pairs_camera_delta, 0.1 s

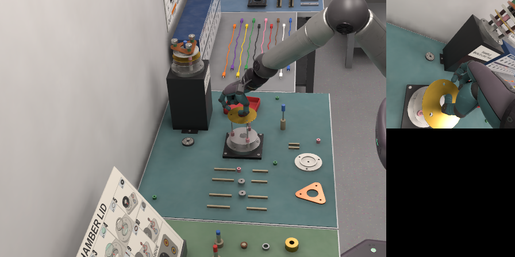R 138 -52 1801, 8 80 60, -79 -32 53, 18, tips 17 24 107, 17 69 108, 6 45 63, -10 43 56, -22 41 51. Base. Camera 1180, -8 -80 -60

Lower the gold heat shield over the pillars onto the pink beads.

position x=+2 y=+0 z=+3 rotation rx=+0.0 ry=+0.1 rz=-0.1 grip=-15 thumb thumb_x=+0 thumb_y=+3 thumb_z=-2 index index_x=+1 index_y=-5 index_z=-2 middle middle_x=+0 middle_y=+0 middle_z=+0 ring ring_x=+0 ring_y=+0 ring_z=+0 little little_x=+0 little_y=+0 little_z=+0 | base forward=+0 left=+0 turn_left=+0.0
